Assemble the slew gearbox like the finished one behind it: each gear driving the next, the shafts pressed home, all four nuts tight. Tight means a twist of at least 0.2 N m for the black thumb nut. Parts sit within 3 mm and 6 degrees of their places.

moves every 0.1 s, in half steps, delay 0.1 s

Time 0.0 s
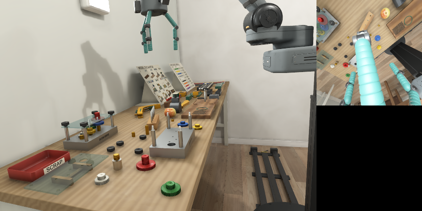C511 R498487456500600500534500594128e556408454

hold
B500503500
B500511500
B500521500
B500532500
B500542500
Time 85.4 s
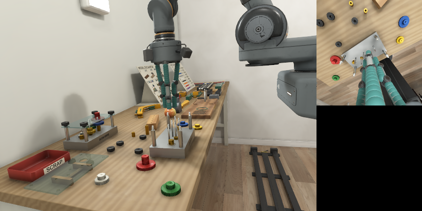C511 R502533422500600500513500599022e538419399

R417542549
R417542549
R417540549
R423538545
R430538542
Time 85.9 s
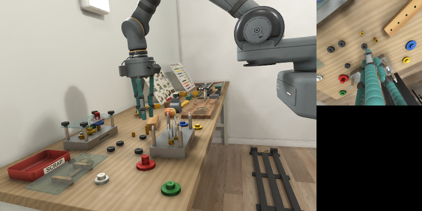C511 R479543434501600500513500599028e519433412

R447532531
R467526519
R486514509
R496504503
R497500501
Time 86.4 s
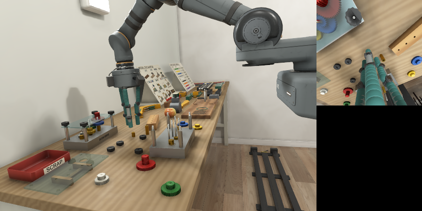C511 R468551441501600500513500599028e510444418

hold
R500502500
R502510501
R502520501
R499534502
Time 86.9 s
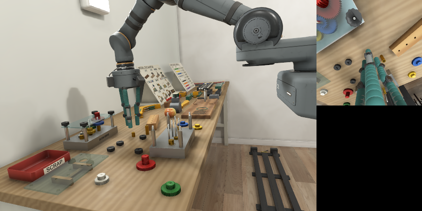C511 R468552441500600500513500599028e510445419

R500544500
R500538500
R502524501
R502510501
R500504500
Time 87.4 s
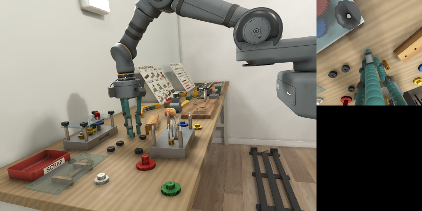C511 R467561441500600500513500599028e507450420

hold
R500500500500500500472
hold
hold
hold
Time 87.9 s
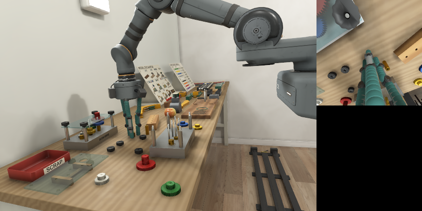C511 R468561441500600500513500599020e507450420

hold
hold
hold
hold
R500480500
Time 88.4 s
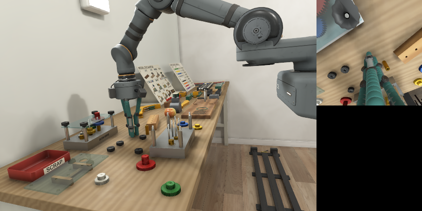C511 R468561442500600500513500599011e507450420

R504460497
R520440484500508500500
R538432468500516500500
R555440452499520497500
R567456443499520497500
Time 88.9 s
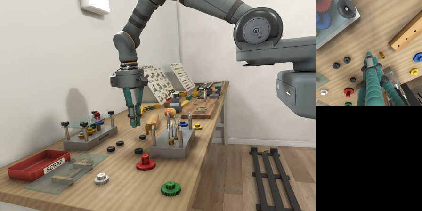C511 R472549438499600500519500598011e513439416

R572464439499520497500
R574464438499520497500
R575462441499520497500
R572466441497520496500
R567480443497520496500
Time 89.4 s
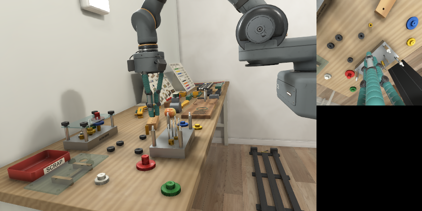C511 R491538422498600501538500593011e530423401

R558498452499518497500
R537514470499518497500
R516522488499518497500
R504518497499512497500
hold
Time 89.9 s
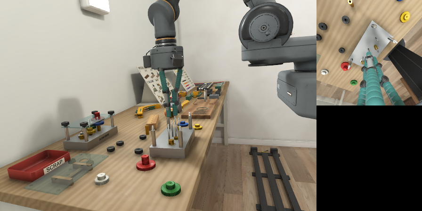C511 R504538412500600500554500584011e537419394

hold
hold
hold
R500502500
R500502500
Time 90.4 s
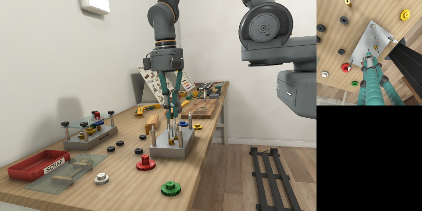C511 R504539412500600500555500583011e536419394

R500506500
R500508500
R500508500
R500506500
R500504500
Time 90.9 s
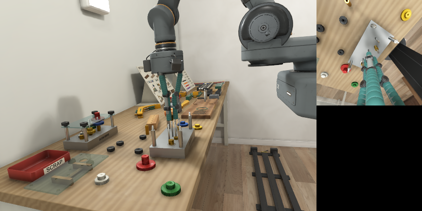C511 R504540412500600500555500583011e535420395

hold
hold
R500506500
R500512500
R500522500
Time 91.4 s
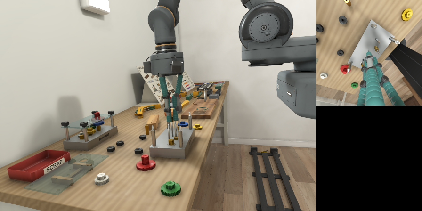C511 R504542412500600500555500583011e534420395

R500532500
R500536500
R500536500
R500530500
R500524500
